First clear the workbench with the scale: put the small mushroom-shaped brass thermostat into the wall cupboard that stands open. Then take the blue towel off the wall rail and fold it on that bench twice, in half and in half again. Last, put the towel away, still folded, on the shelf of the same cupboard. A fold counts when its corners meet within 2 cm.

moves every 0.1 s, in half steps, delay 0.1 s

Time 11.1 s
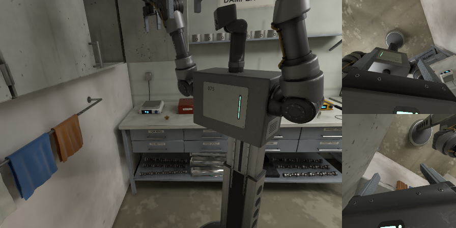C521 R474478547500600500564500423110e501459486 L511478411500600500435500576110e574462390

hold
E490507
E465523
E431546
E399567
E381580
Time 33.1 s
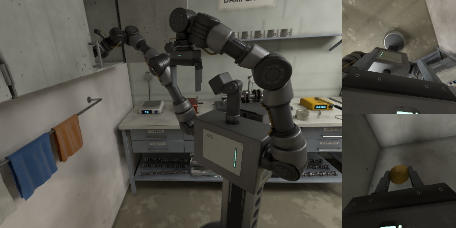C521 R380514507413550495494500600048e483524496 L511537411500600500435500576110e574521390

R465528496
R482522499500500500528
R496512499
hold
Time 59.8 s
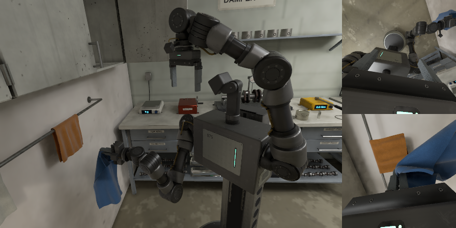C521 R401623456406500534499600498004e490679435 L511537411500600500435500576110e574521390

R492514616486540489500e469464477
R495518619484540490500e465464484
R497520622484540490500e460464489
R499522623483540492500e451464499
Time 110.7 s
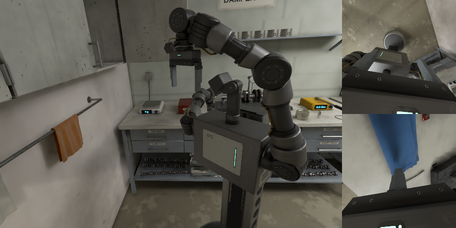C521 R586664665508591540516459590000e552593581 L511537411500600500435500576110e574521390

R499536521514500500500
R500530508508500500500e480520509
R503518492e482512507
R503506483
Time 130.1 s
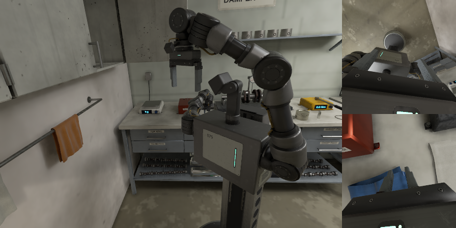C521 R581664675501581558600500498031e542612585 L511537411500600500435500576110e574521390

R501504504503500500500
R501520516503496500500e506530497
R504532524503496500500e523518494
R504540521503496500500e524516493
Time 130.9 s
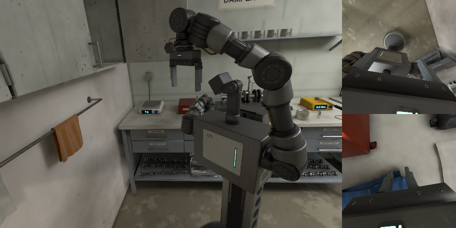C521 R581673679500580560600500500031e544620584 L511537411500600500435500576110e574521390

R500508500
hold
R500506500500500500468
hold
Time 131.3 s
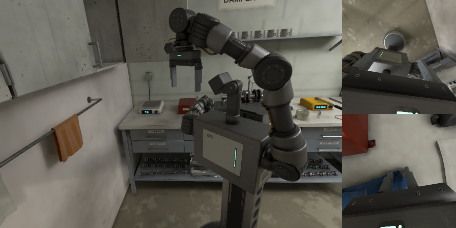C521 R581674679500579561600500500032e544621584 L511537410500600500435500576110e574521390

hold
hold
hold
hold
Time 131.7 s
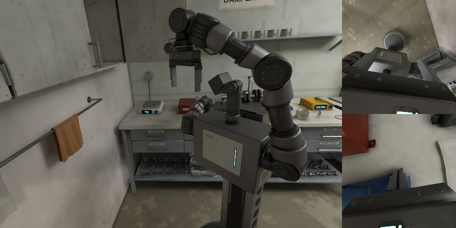C521 R581674679499579561600500500003e544622584 L511537410500600500435500576110e574521390

hold
hold
R500492494496500499500
R500478489494498500500
R501464484492498500500
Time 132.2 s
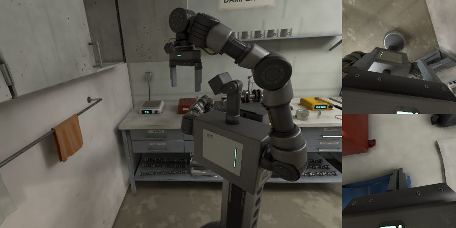C521 R581674678500580560600500501003e543621584 L511537411500600500435500576110e574521390

R501462482
R500472486494500500500
R499488493
hold
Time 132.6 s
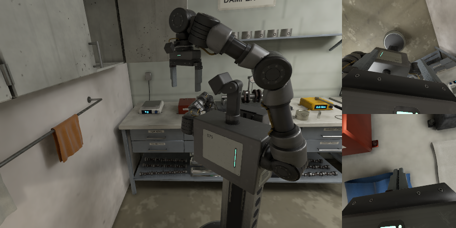C521 R581668676499582557600500501003e543618584 L511537411500600500435500576110e574521390

hold
hold
hold
R500482483497500500500
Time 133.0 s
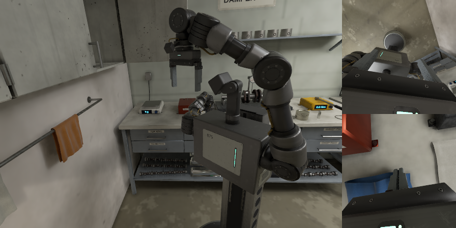C521 R581668676499582557600500501003e544617584 L511537411500600500435500576110e574521390

R500466469492500500500
R499458459489502500500
R500462452486502500500
R500468446483500500500
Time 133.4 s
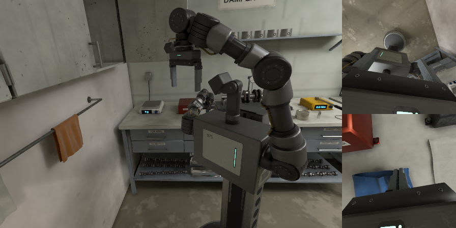C521 R581662670500585553600500501003e542615585 L511537411500600500435500576110e574521390

R501472445480500500500
R503482443479500501500
R503488446479500501500
R503494463484500501500
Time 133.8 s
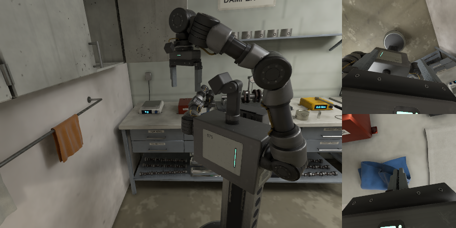C521 R581658660500591542600500500003e543609585 L511537411500600500435500576110e574521390

R500498483
hold
hold
hold
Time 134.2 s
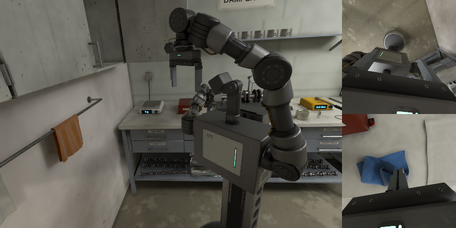C521 R581657657500593538600500501003e545606584 L511537411500600500435500576110e574521390

R500508523510498499500
R500516542520498500500
R501528552524500499500
R503530548523500500500
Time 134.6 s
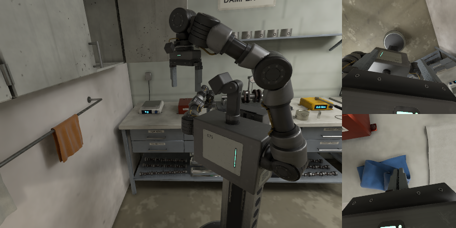C521 R582659662499590544600500501003e544609584 L511537411500600500435500576110e574521390

R503532540518500499500
R506530531516500501500
R506530525513500501500
R506526523511500500500
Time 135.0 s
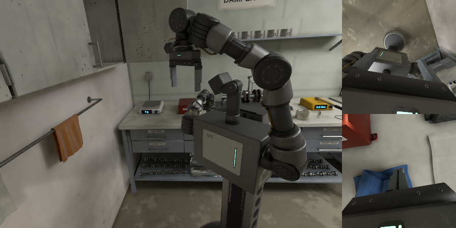C521 R582665669499584554600500501003e541617585 L511537411500600500435500576110e574521390

R503518514
hold
hold
hold
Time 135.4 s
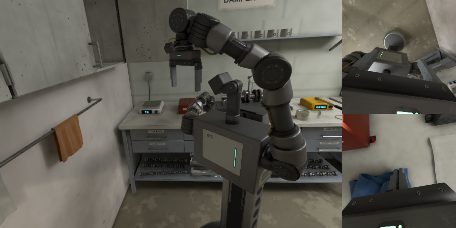C521 R583668672500582557600500501003e540620585 L511537411500600500435500576110e574521390

hold
hold
R508502503501500501500
R520502506
R525504506503502500500
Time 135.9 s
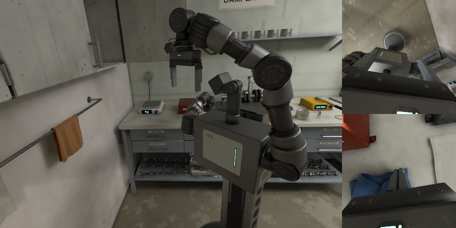C521 R583668672499582557600500501003e540620585 L511537411500600500435500576110e574521390

R528502506503502500500
R527504504503500500500
R525502503
R517502500
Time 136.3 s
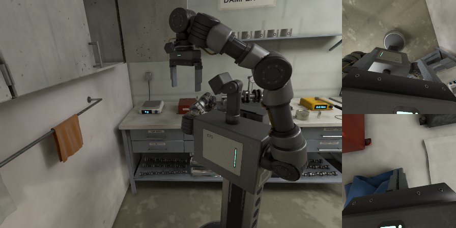C521 R588669673500581558600500500003e546619584 L511537411500600500435500576110e574521390

hold
hold
hold
hold
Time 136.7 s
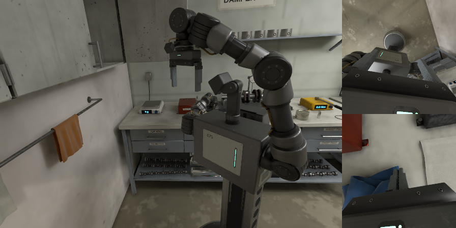C521 R590669673500581559600500501003e548619583 L511537411500600500435500576110e574521390

R500504508
R500506517503500500500
R500506523
R497506523
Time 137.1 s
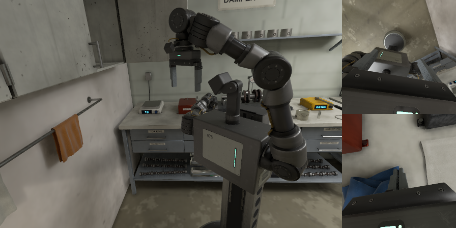C521 R590670674500581559600500501003e549618583 L511537411500600500435500576110e574521390

hold
hold
hold
R499500501
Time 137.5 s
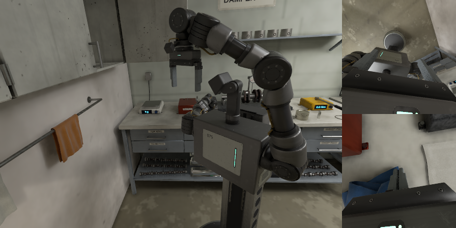C521 R590670677500580560600500501003e552616582 L511537411500600500435500576110e574521390

hold
hold
hold
R500500500501500501519
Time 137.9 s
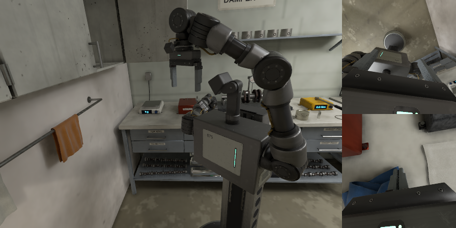C521 R590671677500580560600500501003e553616582 L511537411500600500435500576110e574521390

R500496497
R499480493
R496460490499500499507
R483448483494504500500
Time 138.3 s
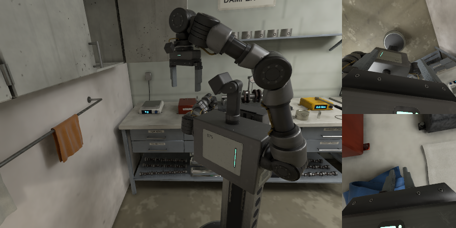C521 R589668677499580560600501501027e551617582 L511537411500600500435500576110e574521390

R463448475492508500510
R441454466487512501500
R422462459483516500505
R412474458479518501500
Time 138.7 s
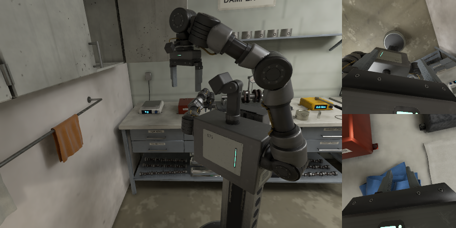C521 R582659672502583556600501495042e542614585 L511537411500600500435500576110e574521390

R414480459480520503503
R432488469483516503500e449472506
R452494477487512501500e458456503 Le500500500
R462500482487508501500e465444499
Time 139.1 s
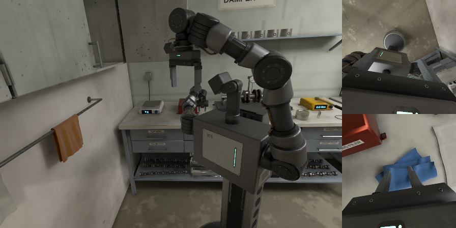C521 R567656665507589546599501484045e529611587 L511537411500600500435500576110e575520390

R460504480489508503500e465454499 Le496510501
R463500483490508501500e467466499
R475504489493504501500
hold
